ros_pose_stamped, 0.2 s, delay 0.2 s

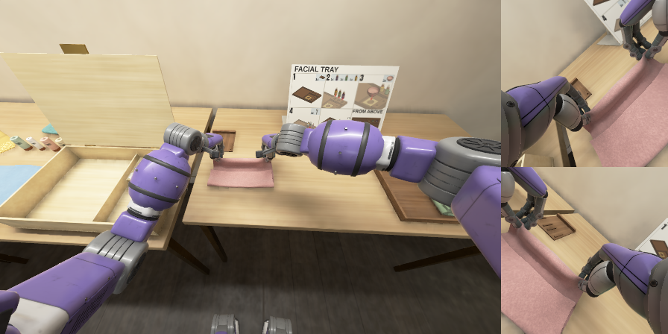R 585 -38 57, 7 2 -100, 96 25 7, 2, tips 16 41 122, 21 58 125, 4 58 125, -13 54 122. L 582 146 54, 7 -1 -100, -97 23 -7, 1, tips 15 -40 122, 21 -56 125, 4 -56 125, -13 -53 122. Base. Head 3 51. Camera 158 4 520, 63 3 -77, 5 -100 0
right_pose: {position: {x: 0.5852, y: -0.0384, z: 0.0568}, orientation: {x: 0.610, y: 0.792, z: 0.029, w: 0.022}}
right_gripper: {position: 0.0019}
right_thumb: {thumb_x: 0.0164, thumb_y: 0.0413, thumb_z: 0.1224}
right_index: {index_x: 0.0213, index_y: 0.0583, index_z: 0.1249}
right_middle: {middle_x: 0.0045, middle_y: 0.0582, middle_z: 0.1250}
right_ring: {ring_x: -0.0127, ring_y: 0.0540, ring_z: 0.1215}
left_pose: {position: {x: 0.5822, y: 0.1461, z: 0.0536}, orientation: {x: -0.619, y: 0.784, z: -0.026, w: 0.024}}
left_gripper: {position: 0.0014}
left_thumb: {thumb_x: 0.0152, thumb_y: -0.0398, thumb_z: 0.1221}
left_index: {index_x: 0.0209, index_y: -0.0562, index_z: 0.1248}
left_middle: {middle_x: 0.0043, middle_y: -0.0562, middle_z: 0.1247}
left_ring: {ring_x: -0.0128, ring_y: -0.0525, ring_z: 0.1218}
base: {forward: 0.0000, left: 0.0000, turn_left: 0.000}
head: {pan: 0.049, tilt: 0.883}

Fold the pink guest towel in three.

right_pose: {position: {x: 0.5355, y: -0.0389, z: 0.0557}, orientation: {x: 0.599, y: 0.783, z: 0.133, w: 0.099}}
right_gripper: {position: 0.0000}
right_thumb: {thumb_x: 0.0171, thumb_y: 0.0513, thumb_z: 0.1182}
right_index: {index_x: 0.0209, index_y: 0.0496, index_z: 0.1217}
right_middle: {middle_x: 0.0047, middle_y: 0.0547, middle_z: 0.1236}
right_ring: {ring_x: -0.0127, ring_y: 0.0545, ring_z: 0.1214}
left_pose: {position: {x: 0.5308, y: 0.1460, z: 0.0528}, orientation: {x: -0.614, y: 0.772, z: -0.126, w: 0.101}}
left_gripper: {position: 0.0000}
left_thumb: {thumb_x: 0.0163, thumb_y: -0.0504, thumb_z: 0.1182}
left_index: {index_x: 0.0203, index_y: -0.0479, index_z: 0.1217}
left_middle: {middle_x: 0.0045, middle_y: -0.0531, middle_z: 0.1233}
left_ring: {ring_x: -0.0128, ring_y: -0.0532, ring_z: 0.1218}
